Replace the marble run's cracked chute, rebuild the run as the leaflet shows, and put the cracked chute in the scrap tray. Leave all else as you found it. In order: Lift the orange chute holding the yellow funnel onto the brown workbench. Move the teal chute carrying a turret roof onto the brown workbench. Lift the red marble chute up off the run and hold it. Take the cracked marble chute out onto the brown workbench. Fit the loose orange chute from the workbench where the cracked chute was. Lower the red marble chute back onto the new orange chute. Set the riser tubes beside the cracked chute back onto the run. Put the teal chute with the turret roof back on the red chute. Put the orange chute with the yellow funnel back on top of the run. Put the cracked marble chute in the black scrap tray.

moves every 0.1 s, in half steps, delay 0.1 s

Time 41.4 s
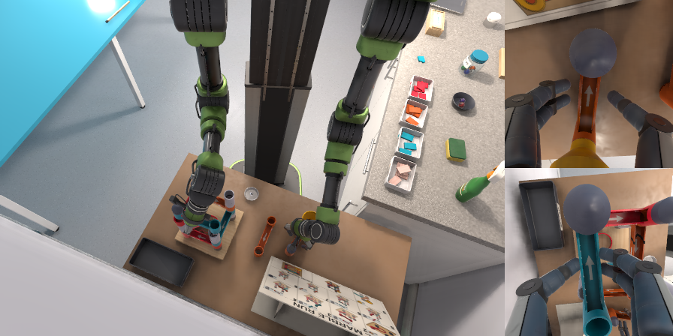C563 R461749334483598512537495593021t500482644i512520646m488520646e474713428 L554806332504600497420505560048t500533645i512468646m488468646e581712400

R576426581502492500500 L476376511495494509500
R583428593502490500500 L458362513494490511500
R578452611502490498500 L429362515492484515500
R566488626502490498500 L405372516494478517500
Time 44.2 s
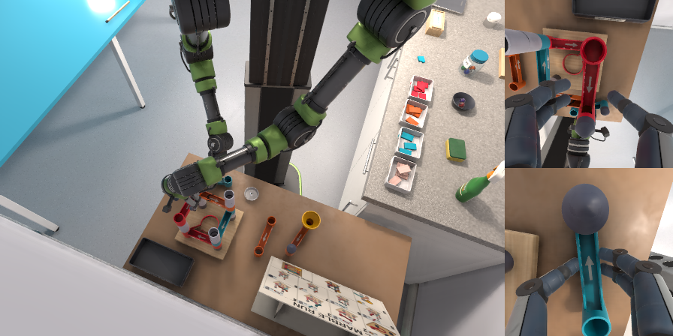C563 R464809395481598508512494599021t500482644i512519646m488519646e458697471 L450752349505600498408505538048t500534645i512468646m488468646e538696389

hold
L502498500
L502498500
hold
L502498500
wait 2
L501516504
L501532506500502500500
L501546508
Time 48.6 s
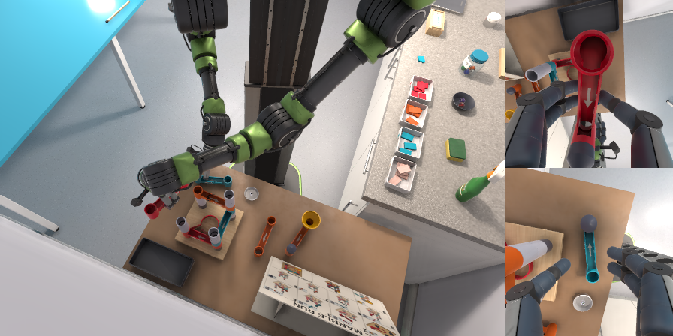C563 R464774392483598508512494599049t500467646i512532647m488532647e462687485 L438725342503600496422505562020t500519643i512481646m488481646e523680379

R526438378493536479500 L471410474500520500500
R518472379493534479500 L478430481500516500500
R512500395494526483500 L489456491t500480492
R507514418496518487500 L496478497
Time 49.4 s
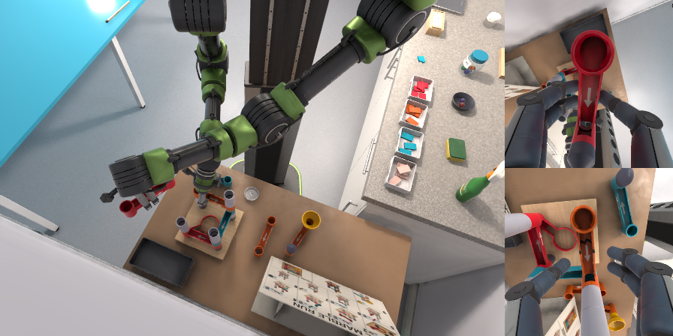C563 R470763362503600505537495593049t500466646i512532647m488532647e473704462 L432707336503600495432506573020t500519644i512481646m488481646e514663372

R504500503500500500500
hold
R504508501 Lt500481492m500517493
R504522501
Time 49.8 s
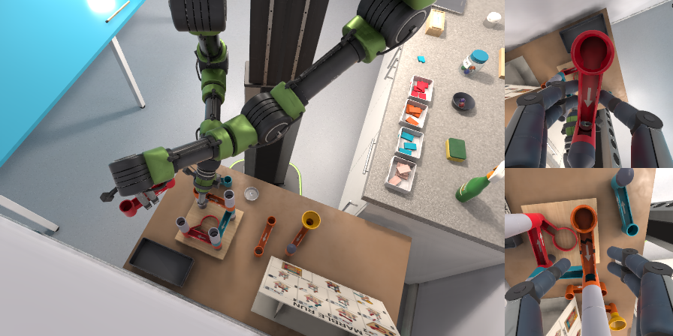C563 R470763362502600505538495592049t500466646i512532647m488532647e473704462 L432707336503600495432506573020t500519644i512481646m488481646e514663372

R506538501
R506546501
R504546499
R502538498
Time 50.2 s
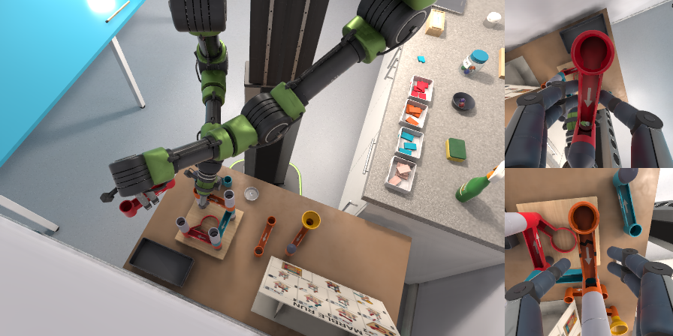C563 R470768362503600505538494592049t500466646i512532647m488532647e472704462 L432707336503600495432506573020t500519644i512481646m488481646e514663372

R502526500
hold
hold
hold
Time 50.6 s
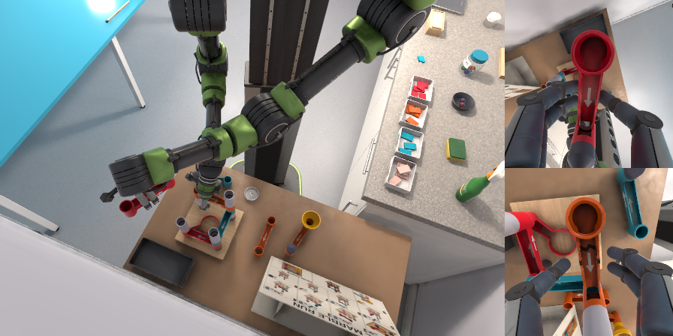C563 R470774362503600505538495592049t500466646i512532647m488532647e472704461 L432707336503600495432506573020t500519644i512481646m488481646e514663372

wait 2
R502502500t500504500i500495500m500495500
R502504502502500502500t500512500i500487500m500487500
R502504502t500512500i500487500m500487500
R502504502t500503499i500497499m500497499
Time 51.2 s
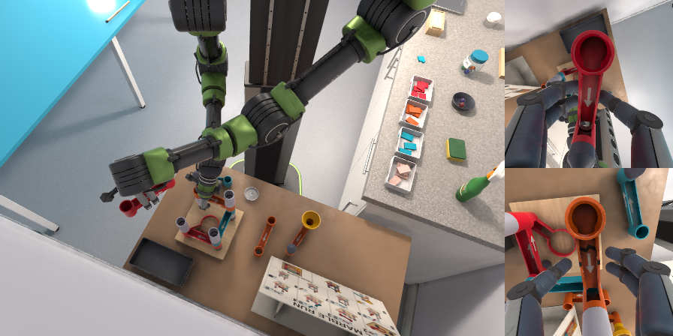C563 R470774362502600505538495592040t500471646i512528647m488528647e472704461 L432707336503600495432506573020t500519644i512481646m488481646e514663372

Rt500513496i500489497m500489497
Rt500522491i500482494m500482494
R502498502t500528487i500477491m500477491
R502494502t500525488m500479492
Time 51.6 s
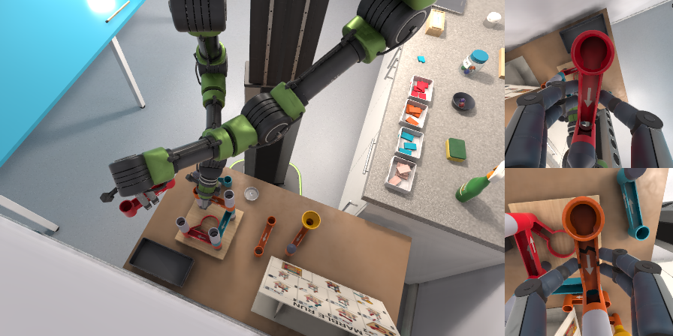C563 R470775362502600506538494592021t500480644i512519646m488519646e472705460 L432707336503600495432506573020t500519644i512481646m488481646e514663372

R504482503t500522490i500481493m500481493
R505466507t500521491i500482493m500482493
R514448514500496500500t500520492i500483494
R529438524500492500500t500519493m500483494
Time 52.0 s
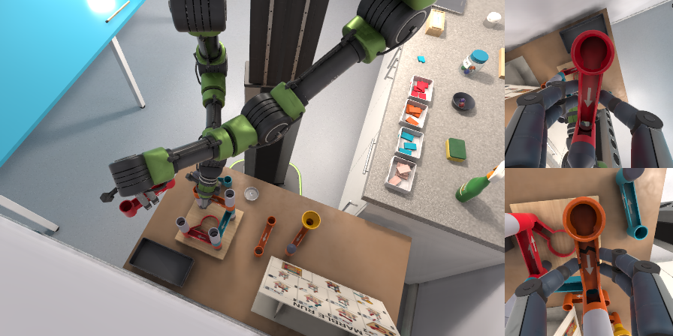C563 R470773362502600506538494592020t500481644i512518646m488519646e472704461 L432707336503600495432506573020t500519644i512481646m488481646e514663372

R561458528500484500500i500484494
R595490531500480500500t500518493m500484494
R621528530500476500500i500485495
R636552528500474498500m500485495
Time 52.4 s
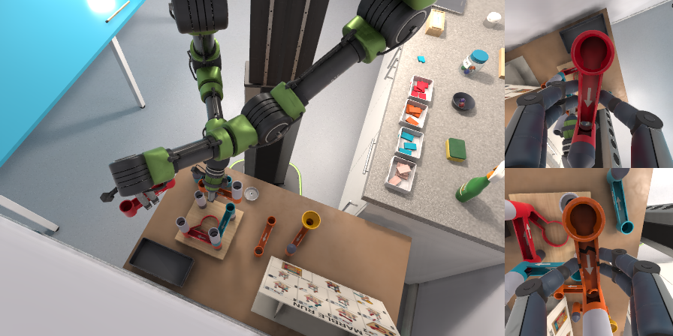C563 R478766366501600506531494595021t500481644i512518646m488519646e464703463 L432707336503600495432506573020t500519644i512481646m488481646e514663372

R640570526500472498500t500517494i500486495
R643578521500472498500
R645584521500472498500t500516494m500486495
R645586517500472498500 Lm500518493
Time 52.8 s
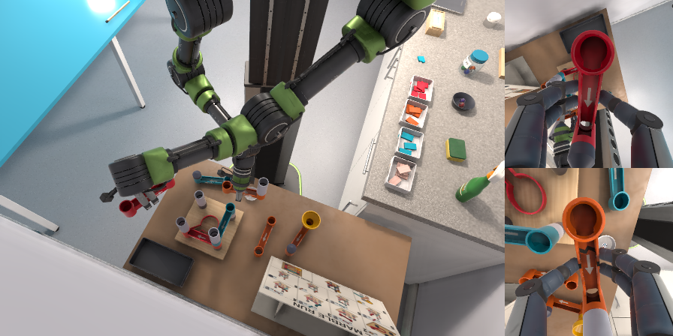C563 R500776370500600506516495599021t500481644i512519646m488519646e449705450 L431707336503600495432506573020t500519644i512481646m488481646e514663372

R644590509500472498500
R639590498500472498500t500515494i500487495m500487495
R629584487502474498500t500515495i500487496
R614576477502476498500
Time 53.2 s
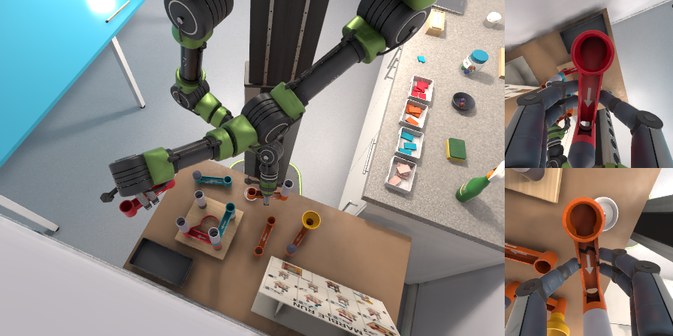C563 R524791372499600505500495600021t500481644i512519646m488519646e456711432 L432707336503600495432506573020t500519644i512481646m488481646e514663372

R594566474500482498500
R574558475500486498500
R548548484
R529538492500496498500t500514495i500489496m500488496
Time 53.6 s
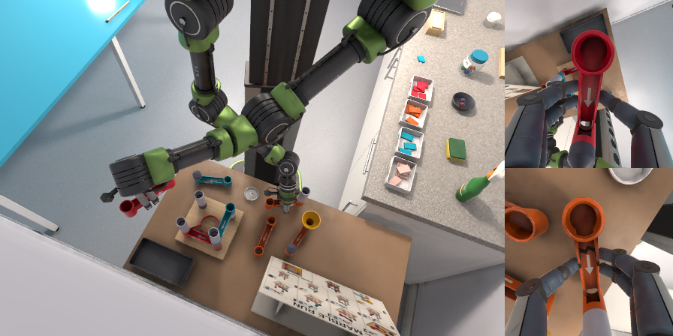C563 R541803368498600506488494599021t500480644i512518646m488519646e471713422 L432707336503600495432506573020t500519644i512481646m488481646e514663372

R514524498t500513495
R506512501
hold
Ri500488496
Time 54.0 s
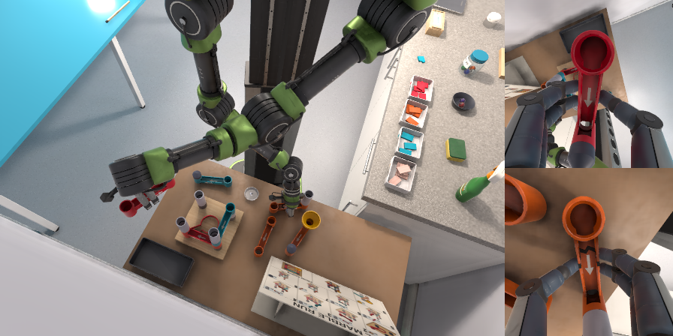C563 R545808367499600506486494599021t500480644i512519646m488519646e476713419 L432707336503600495432506573020t500519644i512481646m488481646e514662372

Rt500514495m500487495
Rt500515494i500487495
Rt500508498i500493498m500493498
R502502502t500499500i500499500m500500501
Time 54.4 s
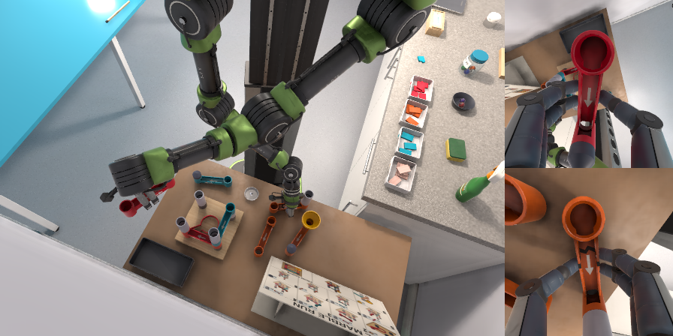C563 R545808367499600506486494599021t500481644i512519646m488519646e476713419 L432707336503600495432506573020t500519644i512481646m488481646e514663372

R502498502t500498500i500501500m500501500
R502496500t500497500i500503500m500502500
R500484500t500497500i500504500m500504500
R500462498502498498500t500492500i500509500m500509500
R499440490509498495500t500490501i500510500m500511500
R497420477517496492500i500508500
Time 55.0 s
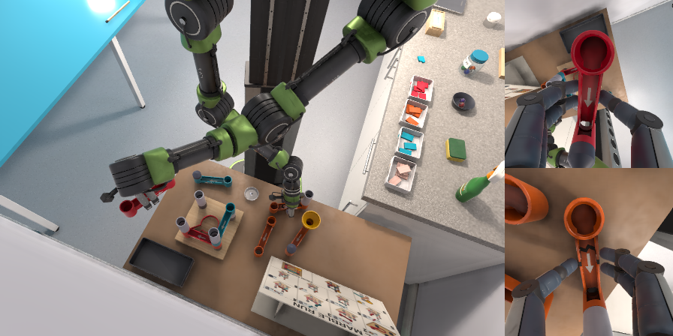C563 R545806366499600506486494599032t500475644i512524646m488524647e475714420 L432707336503600495432506573020t500519644i512481646m488481646e514663372

R494416469523510491500i500505500
R494424467525534495500t500498500
R492438471522556499500
R487448472522568505500t500499500
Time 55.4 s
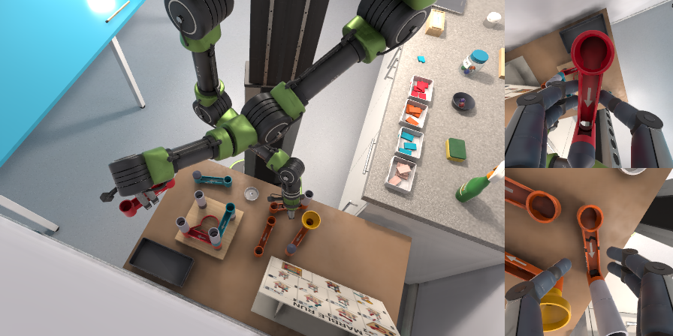C563 R543793362505598517491483598047t500467645i512532646m488532647e474714421 L432707336503600495432506573020t500519644i512481646m488481646e514663372

R479460475517572508500
R471470474515574512500
R463484475512574516500
R458496478508574517500 Lt500482493m500519492
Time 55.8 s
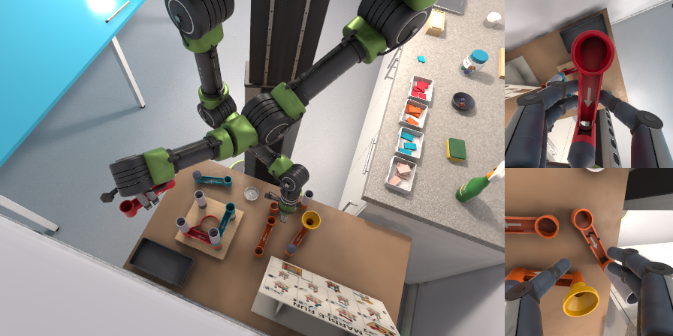C563 R541785358511596525531473591048t500467645i512532646m488532647e477713417 L432707336503600495432506573020t500519644i512481646m488481646e514663372

R458506480504574519500
R460514485499574520500
R462518485495574520500
R464522483493574519500
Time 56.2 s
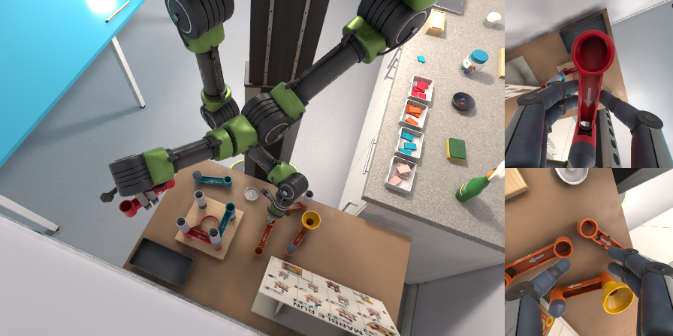C563 R533786354512596523569475568048t500467645i512532646m488532647e480713414 L432707336503600495432506573021t500519644i512482646m488482646e514663372

R466522481492574517500
R471522478490574517500
R473520472488574517500
R476520467488574515500
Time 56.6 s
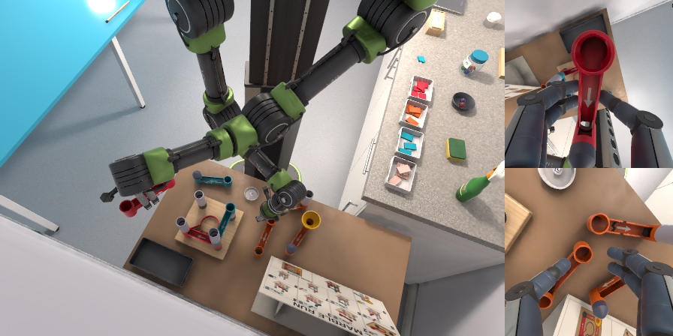C563 R527790350511598514593485533048t500467645i512532646m488532647e482713411 L432707336503600495432506573021t500519644i512482646m488482646e514663372

R481518463488574513500
R485518460491574511500
R489518458491570509500
R492518457493564507500
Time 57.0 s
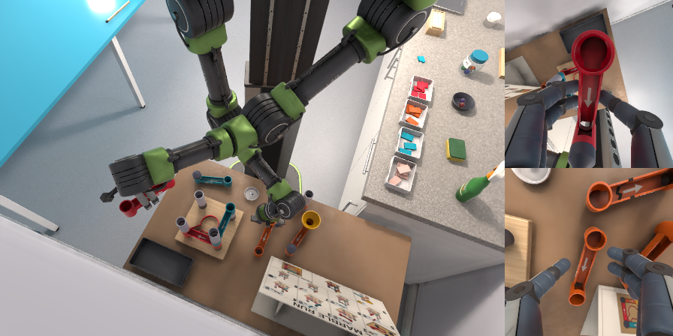C563 R523793344507600503599493491048t500467645i512532646m488532647e486712405 L432707336503600495432506573021t500519644i512482646m488482646e514663372

R494514465496548503500
R499508478498528502500
hold
hold
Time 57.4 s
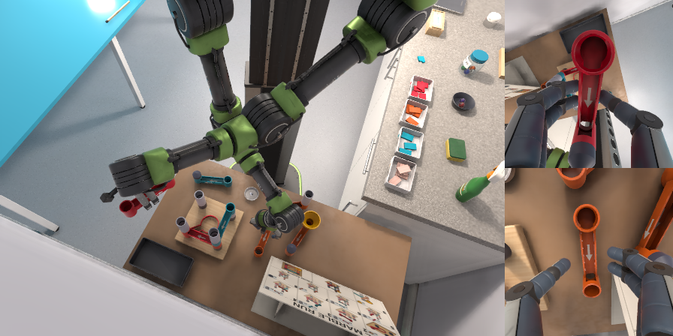C563 R522796337505600499592495461048t500467645i512532646m488532647e490709398 L432707336503600495432506573021t500519644i512482646m488482646e514663372

hold
R502498502
hold
R502512502
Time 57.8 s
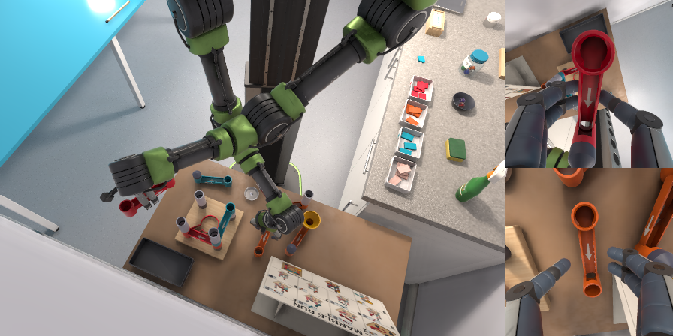C563 R522796337504600498592495460048t500467645i512532646m488532647e490709397 L432707336503600495432506573021t500519644i512482646m488482646e514663372

R504538503
R505556505
R508560503
R506546503
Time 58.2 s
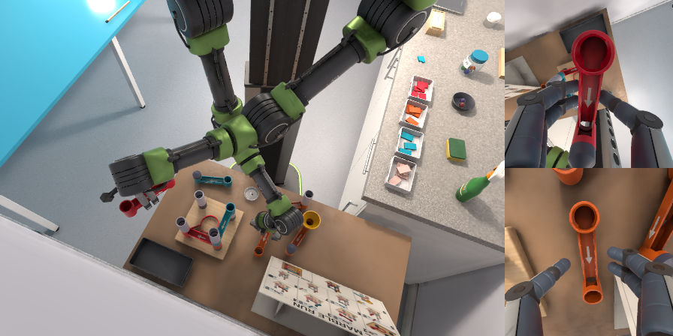C563 R522801337504600499592495460048t500467645i512532646m488532647e492709395 L432707336503600495432506573021t500519644i512482646m488482646e514663372

R504524503
hold
hold
hold
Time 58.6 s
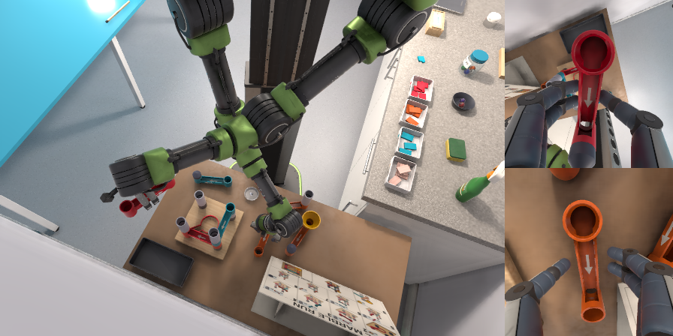C563 R523807337504600499592495460049t500467645i512532646m488532647e494707392 L432707336503600495432506573021t500519644i512482646m488482646e514663372

R500500500t500504500i500496500m500496500
R500502500498500498500t500512500i500488500m500488500
R500504500m500488500
R500504502t500505500i500496500m500496500
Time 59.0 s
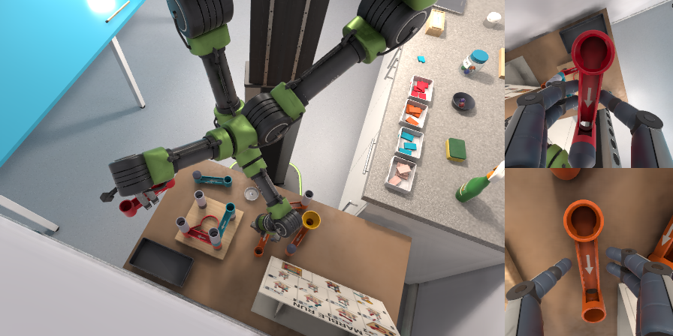C563 R523807337505600498592495460041t500471645i512528646m488529647e494707392 L432707336503600495432506573021t500519644i512482646m488482646e514663372

R500502502t500508498i500494499m500494499
Rt500503500i500497500m500496500
Rt500507498i500495499m500494498
R502494500t500516493i500487495m500486495
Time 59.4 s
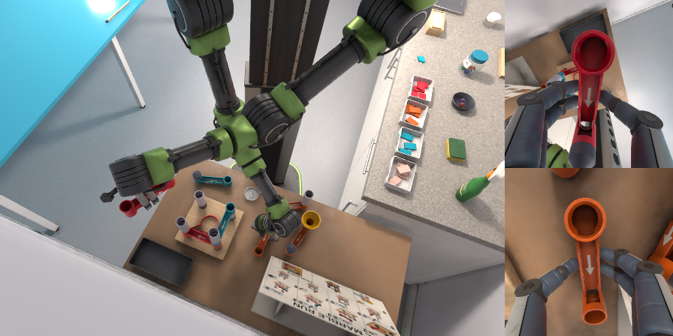C563 R522808337506600498592494460024t500480645i512521646m488521646e493707393 L432707336503600495432506573021t500519644i512482646m488482646e514663372

R500482502500496502500t500525488i500480492m500480492
R500468502500492502500t500522490i500482493m500482493
R499448506500482500500
R499432510500472500500
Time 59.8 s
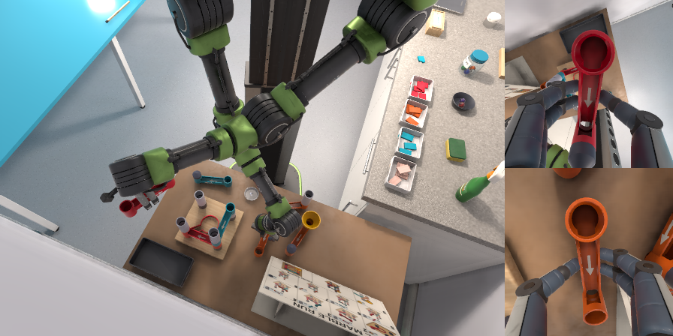C563 R522806337505600498592494462021t500482644i512520646m488519646e493708394 L432707336503600495432506573021t500519644i512482646m488482646e514663372

R492414517500462500500t500520491
R479404525500452500500
R453396534500444500500
R430390539500436500500
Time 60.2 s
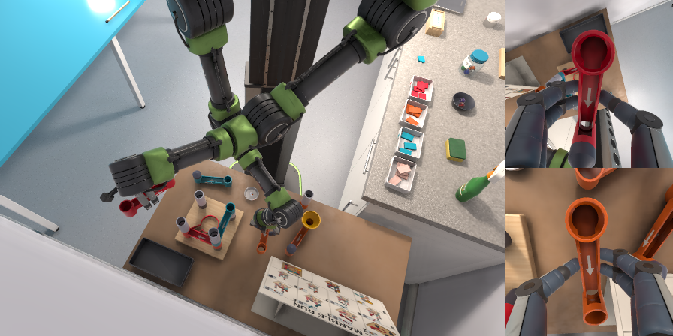C563 R521793339506600499598494481021t500482644i512520646m488519646e487711403 L432707336503600495432506573021t500519644i512482646m488482646e514663372

R409392545500432502500
R399396547498430502500
R393402551500430502500
R390406552500428502500
